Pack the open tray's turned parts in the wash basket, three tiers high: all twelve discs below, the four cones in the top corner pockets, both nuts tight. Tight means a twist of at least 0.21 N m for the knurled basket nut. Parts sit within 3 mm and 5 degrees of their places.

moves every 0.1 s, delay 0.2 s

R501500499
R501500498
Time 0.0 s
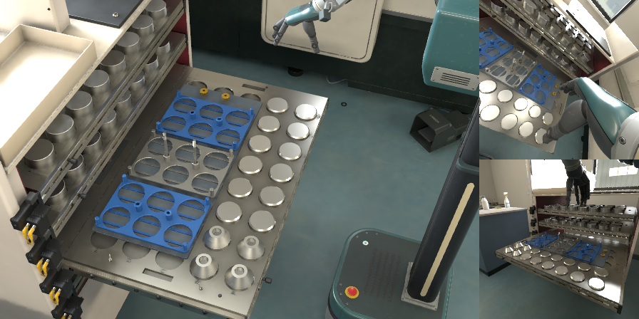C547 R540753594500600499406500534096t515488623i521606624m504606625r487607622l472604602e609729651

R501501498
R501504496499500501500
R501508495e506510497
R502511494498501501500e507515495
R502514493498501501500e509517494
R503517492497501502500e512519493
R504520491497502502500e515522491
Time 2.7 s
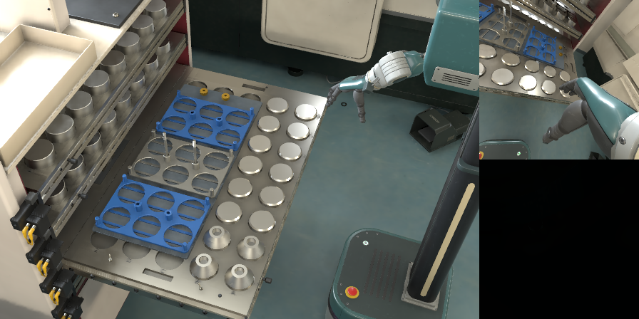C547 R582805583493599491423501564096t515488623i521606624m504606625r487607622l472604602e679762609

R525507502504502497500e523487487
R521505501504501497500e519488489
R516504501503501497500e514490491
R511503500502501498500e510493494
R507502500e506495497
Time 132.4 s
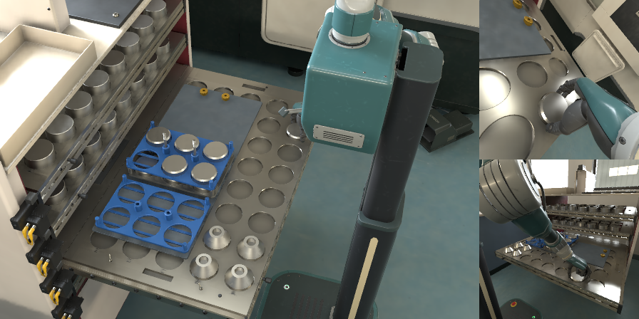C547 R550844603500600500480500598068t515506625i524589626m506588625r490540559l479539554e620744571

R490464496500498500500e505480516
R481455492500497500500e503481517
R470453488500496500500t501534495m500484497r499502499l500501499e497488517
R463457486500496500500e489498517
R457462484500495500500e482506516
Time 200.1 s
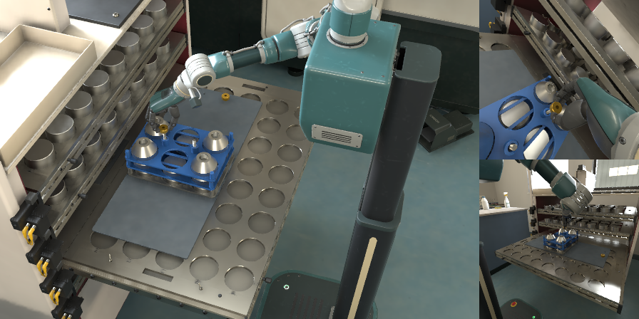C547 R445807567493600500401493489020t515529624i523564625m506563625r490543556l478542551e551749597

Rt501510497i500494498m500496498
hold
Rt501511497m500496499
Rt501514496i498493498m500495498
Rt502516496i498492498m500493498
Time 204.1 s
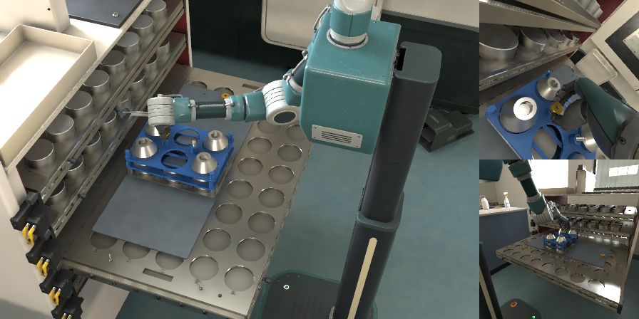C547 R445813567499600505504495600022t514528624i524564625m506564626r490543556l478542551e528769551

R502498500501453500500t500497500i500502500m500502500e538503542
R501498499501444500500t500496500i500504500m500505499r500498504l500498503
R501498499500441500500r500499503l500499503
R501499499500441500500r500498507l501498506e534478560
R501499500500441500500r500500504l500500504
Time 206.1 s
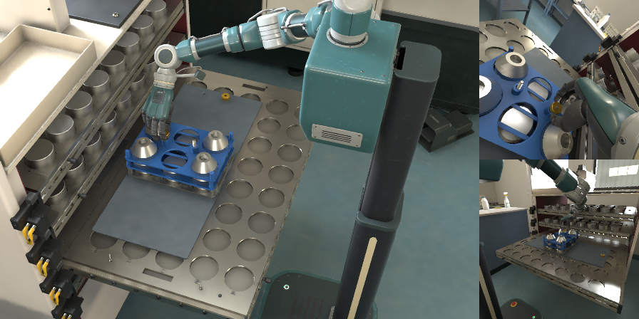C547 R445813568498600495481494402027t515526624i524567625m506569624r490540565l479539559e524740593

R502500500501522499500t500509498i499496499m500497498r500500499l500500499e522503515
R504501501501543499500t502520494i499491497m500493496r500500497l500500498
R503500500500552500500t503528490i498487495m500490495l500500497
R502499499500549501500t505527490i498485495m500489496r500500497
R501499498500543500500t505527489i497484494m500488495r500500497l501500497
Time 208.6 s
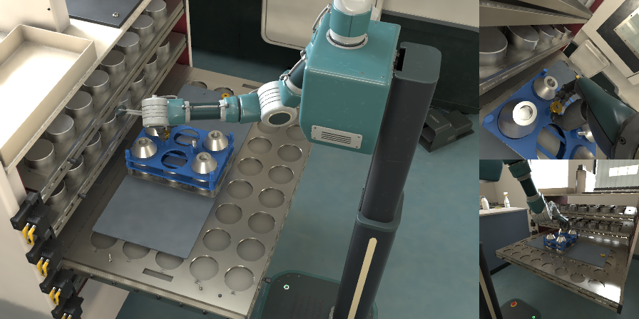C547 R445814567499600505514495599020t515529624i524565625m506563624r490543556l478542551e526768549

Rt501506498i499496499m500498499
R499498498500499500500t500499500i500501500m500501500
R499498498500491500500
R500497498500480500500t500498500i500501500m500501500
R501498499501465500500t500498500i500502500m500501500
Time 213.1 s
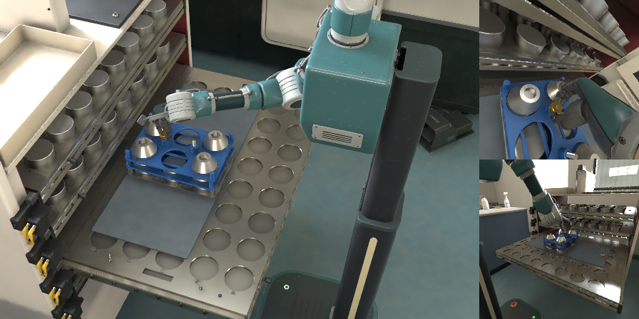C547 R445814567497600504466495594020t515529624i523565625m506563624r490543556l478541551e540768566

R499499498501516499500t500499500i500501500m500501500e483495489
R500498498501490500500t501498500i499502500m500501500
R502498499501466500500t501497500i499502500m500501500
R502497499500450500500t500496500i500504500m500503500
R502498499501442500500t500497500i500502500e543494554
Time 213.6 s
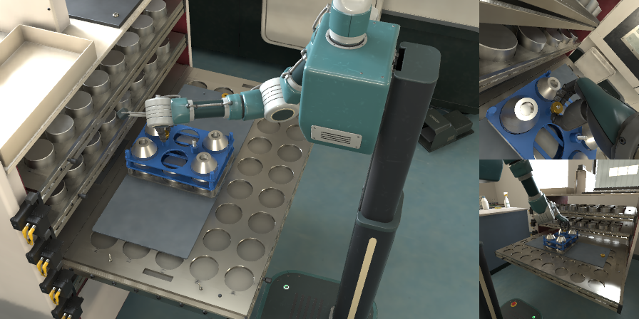C547 R445813567498600505496495600025t514527624i523567625m505566625r490543556l478541551e528768553

R502499499501440500500t500497500r500499501l500500501
R501500500500440500500r500499504l500500503
R501499500500441500500i501500500m501501500l500499503e522466560
R501499500500445500500i501501500r500499507l501498505
R501499501499450500500l500499503
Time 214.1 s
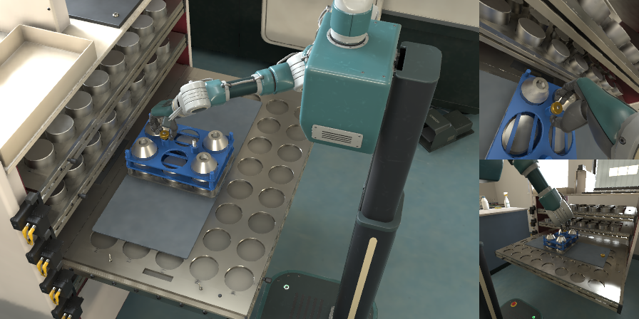C547 R445813567495600503412494548031t514523624i523569625m505569625r490542558l478541553e548764579

R500499501499455500500r500499505l500500503
R499498502499461501500r500500502l500500502
R499498502499466500500r500500502
R499498502499468500500
R499498502499468500500l501500501
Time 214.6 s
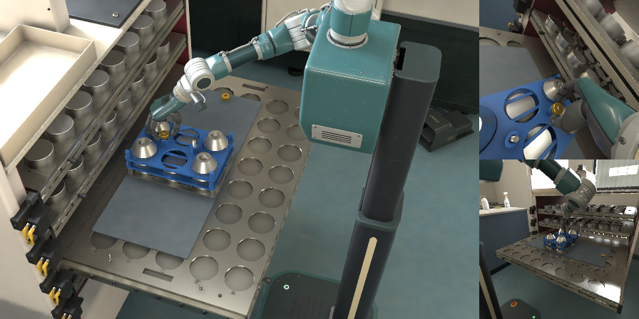C547 R446813567494600499405494468032t515523624i524570625m506570625r490540565l478540558e547745600

R498498501500466500500
R498498499500465500500
R498498498499462500500m500501500l500499501
R499500499499454500500t501506499i499497500m500498500r500500499l500499500
R499500499500448500500t501502500i500498500m500499500r500499500l500500501
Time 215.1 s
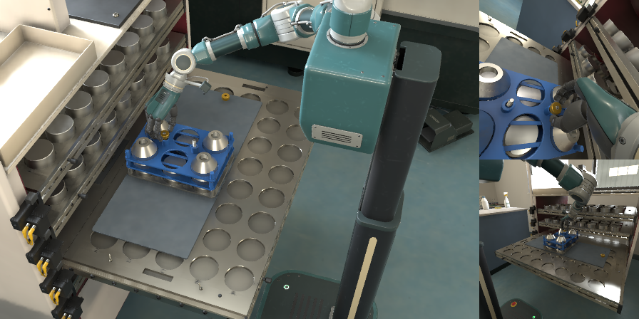C547 R445813568496600496439494421032t514523624i524570625m506570625r490540566l479540559e537739601

R499500498500454500500t501507499i500497500m500497500r500500499l500500499
R500500498500466500500t500498500i501500500m500501500r500500501l500500501
R502500499501481500500t500499500i500501500m500500501
Rt499498501i500501500
hold
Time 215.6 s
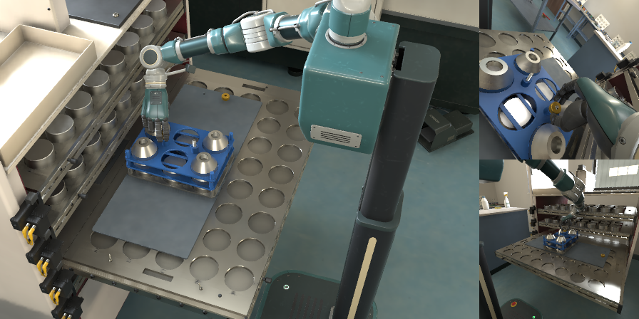C547 R445814567499600493508493401028t516525624i524568625m506569625r490540566l479539560e516739589

Rr500500499l500500499
Rt500504500i500497500m500496500
R501499499t500506500i500495500m500495500
R502499500501502500500
R502500500501512500500t500506499i499499500m500498499
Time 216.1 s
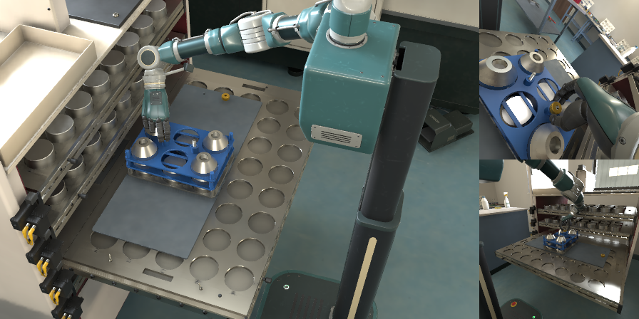C547 R445814568500600494511494401026t515526625i524567625m506567626r490540566l478539559e514738588

R502500499500525500500t501513496i499496498m500495497r500500498l501501498e526503518
R502500499500542500500t502518494i499493497m499493496r500500497
R502500499500551500500t503514495i499494498m499494497r500500497l501501497
R502499498499548501500t503517495i499491498m500492497r500500497
R501499498500541501500t504521493i498489497m500489496r500500497l500500498e532495517
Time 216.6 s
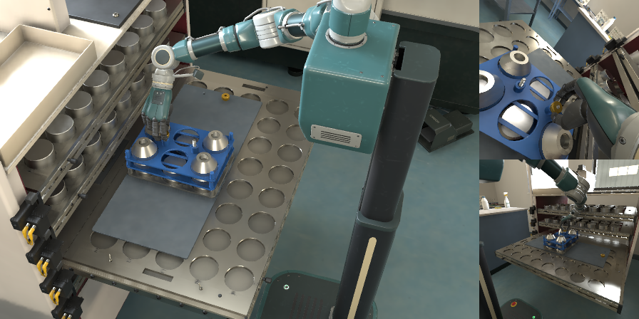C547 R445814568498600496468495406020t514530624i524565625m506564625r490540564l479540557e525739595

R501499498500537501500t504524492i498487497m500487496r500500497l500500498
R501499497500534501500t504523493m499488496r500500497l500500498e519497508
R502499497500532501500t504522493i498489497m499490496l500501498
R501500497500531501500t504519494i499491497m500491496r500501497l500501498
R501500497500531501500t504514496i499494498m500494498l500501498
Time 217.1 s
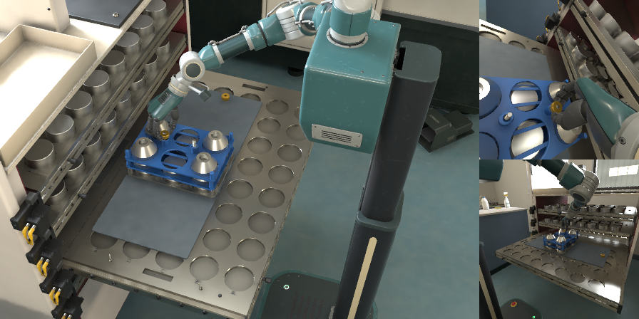C547 R445814568495600497415494448019t514530624i524564625m506563625r490540559l479540554e541738603

R501500496500534500500t503512497i499495498m500495498l500501498
R501499496500539500500t503510497m500495498r499501499e515538472
R500499497500545500500e510542463
R500500497500551500500r499501499
R500500497501557500500t504513497i499493499m500493498r500502499
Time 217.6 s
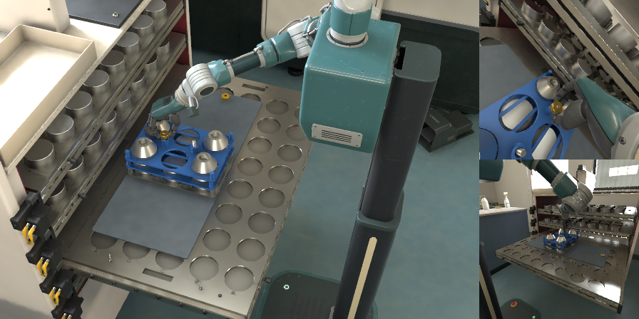C547 R446814567494600500400494507021t514529624i524565625m506564625r490541557l478542551e549749597

R500499497501560500500t504516496i499492498m500492497e476534441
R499499498501561500500t504518495i499491498
R499500498500561500500t504516495
R499499498500558499500t503511497i499495498m500495498e453504447
R499499498500548499500t501503500i500499500m500499500
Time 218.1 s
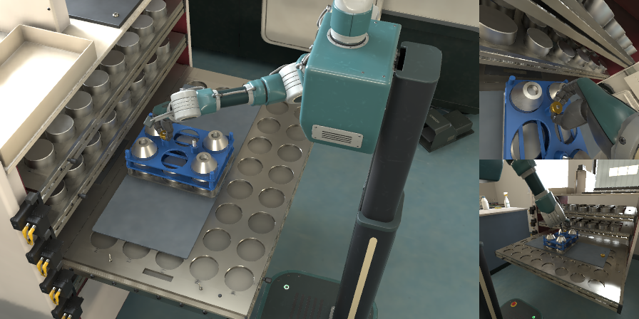C547 R445814567496600504454494588020t514529624i524564625m506564625r490543556l478542551e542767570

R500499498501532498500t501500500i500501500m500501500
R501498498501506499500t501499500i500502500m500502500
R501498498501480499500t501499500i500503500m500502500
R502498499500458499500t500498500i500503500m500502500e533503536
R502498499500446500500t500496500i500504500m500504500r500499502l500499501
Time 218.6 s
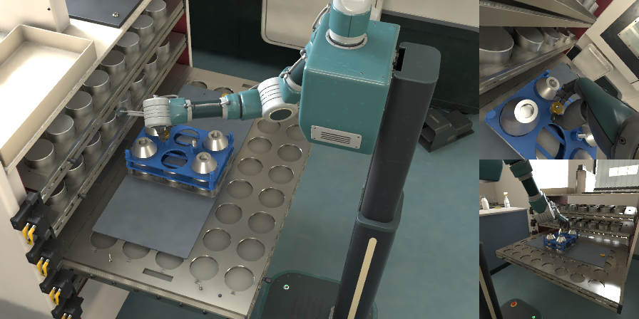C547 R445813567499600506503495600024t514527625i524566625m506567626r490543556l478542551e527768553

R502499499501441500500r500498504l501498503e542489557
R502499499501440500500t501497500r500497505l501497504
R502499499500440500500t501499500r500499506l501499505
R501499499499442500500e518463556
R500499500499447500500r500501503l500499503
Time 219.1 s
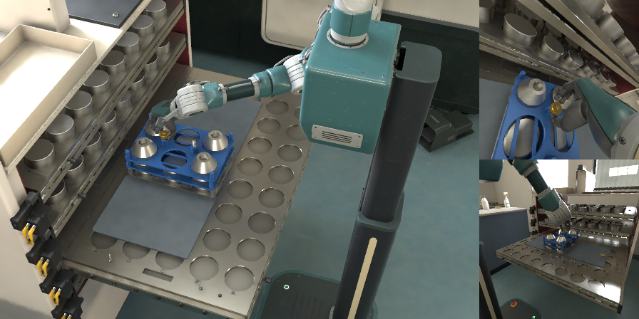C547 R445813567495600504419493559032t514523625i524570625m506571626r490540560l479539554e545765577

R500499501499453500500r500500502l500500502
R500499501499458500500r500500502l500500502
R500499501499464500500
R500499502500468500500r500499501
R500498501500469500500
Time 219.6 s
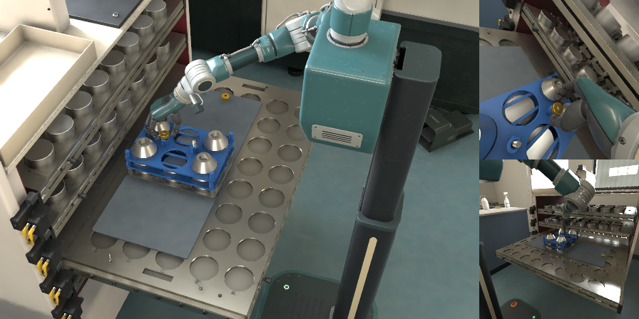C547 R446813567494600499403494476033t515523625i524570625m506571626r490541565l479539559e548746599

R499498502500468500500
R498498501499466500500
R499498499499465500500
R499498498499462500500t500502500m500499500
R499499499500453500500t500506499i500498500m500497499
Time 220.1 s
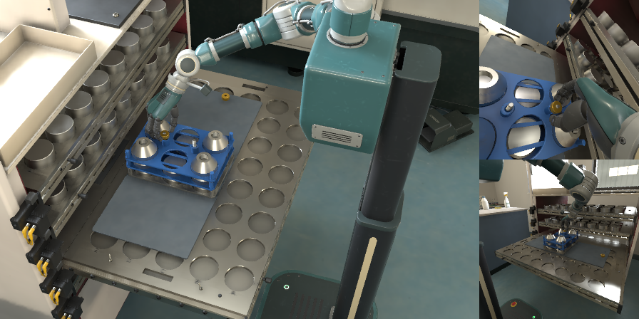C547 R445813568496600496432495427033t515523625i524570625m506571626r490540566l479539559e539737603

R500501499500447500500t500504500i500497500m500496500
R500500498500454500500t500505500i500495500m500495500
R501500498501470500500i500495500m500495500
R501500499501497500500t500501500i500499500m500499500e493497497
R502500499501523499500t501512497i499496499m500496498r500501499l500500499e520501515
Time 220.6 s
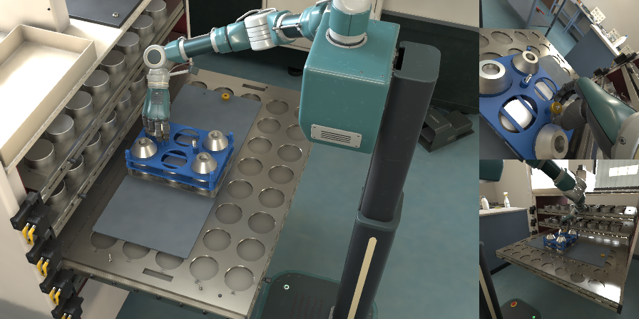C547 R445814568499600494502494400024t515527625i524567625m506566625r490540566l479539559e519739591

R502500500501544499500t501521493i499493497m500493496r500500497l501500497
R502500499500552500500t503521493i498491497m500491496
R501499498499547501500t503521493i498489497m500489496r500500497
R501499498500540501500t504523492i498488496m499487495r500500497l501500498
R501500498500536501500i498487496l500500498e521492514
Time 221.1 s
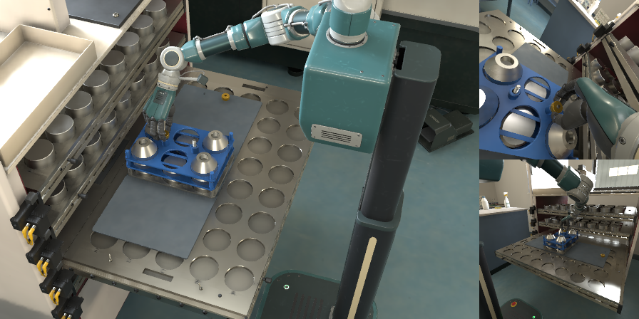C547 R445814568497600496450495414020t514530624i524565625m506565625r490540563l479539557e530739598

R501500498500533501500t504522493i498488497m499489496r500500497l500500498e517495509
R501499498500531501500t504521493i499490497m500490496r500500497l500500498
R501499497500530501500t503520493l500501498
R501500497500530501500t503518494i499491497m501492497r500501498l500501498e516520491
R501500496500533500500t502517495i498492498
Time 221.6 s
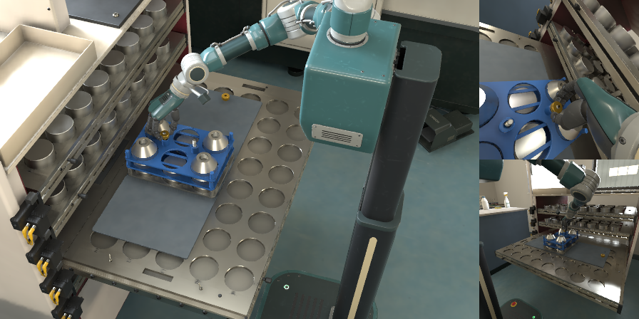C547 R445814568494600498410494457019t515530624i524565625m505564625r490540559l479539554e542737604

R501499496500539500500t503516495m500493497l500501499
R500499497500544501500i499493498r499501499l500501499
R500500497500551501500t504515496
R500500497501556500500l500501499
R499499497501560500500r500501499e476535443
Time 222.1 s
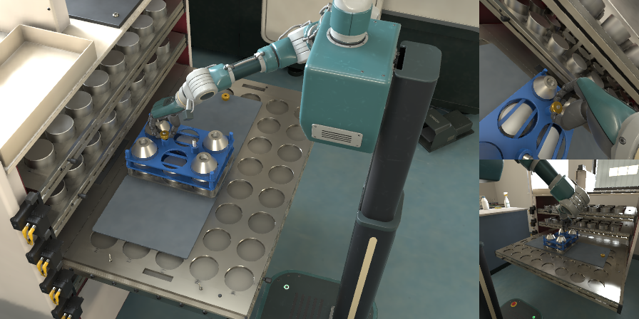C547 R445814567493600500403493523020t515530624i524565625m506564625r490541557l478541551e549752594

R499499498500561500500
R499499498500561500500
R499499498500559499500e453506445
R499499498500549499500
R499499498501536499500
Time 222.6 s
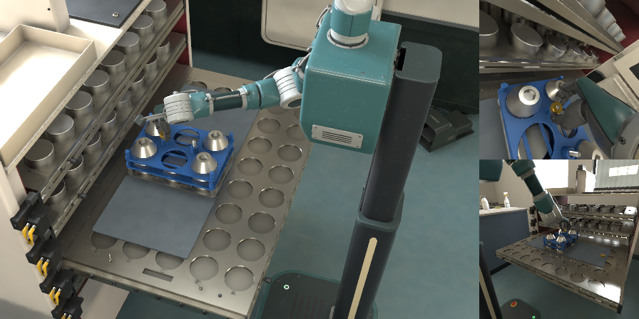C547 R445814567496600504472495596020t515529624i524564625m506564625r490542556l478542551e538768566

R500499498501520499500
R500499498500508499500
hold
hold
Rt502508498i499497499m500497499
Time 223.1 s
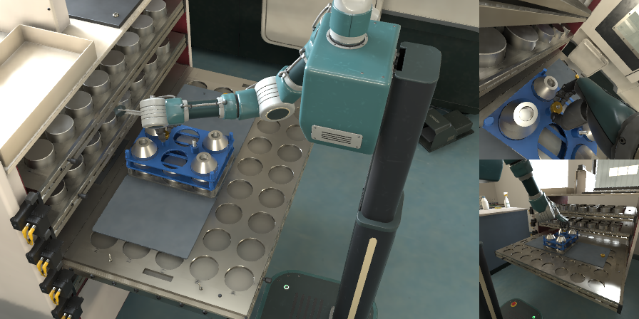C547 R445814567499600505516495599020t515529624i524564625m506564625r490542556l478542551e525767553

R500499498500498499500t499500500i500499500m500499500
R500498498500488499500t500499500i500501500m500501500
R501498498500476500500t500498500i500501500m500501500
R501498499500460500500t500498500i500502500m500502500e533503536
R502498499500447500500t500497500i500503500m500502500
R502498499501440500500t500497500i500503500m500503499
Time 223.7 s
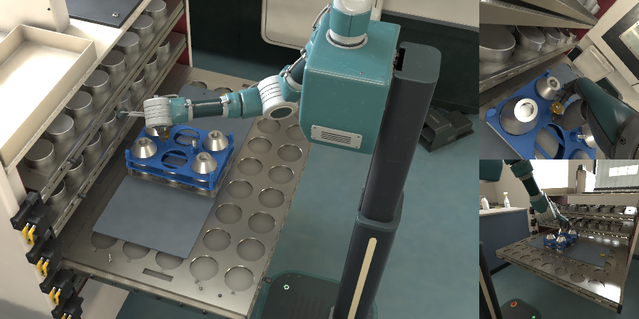C547 R445813567499600505499495600024t515528624i524566625m506566625r490542556l478542551e528768556

R503499499500439500500t500497500i500501500m500502500r500499501l500499501e539480559
R502500499500440500500i500501500r500497503
R501500500500441500500m500501500r500499506l501498505
R501500500499446500500r500499505l501499503e508459550
R500499501499451500500t501500500r500500504l501499506
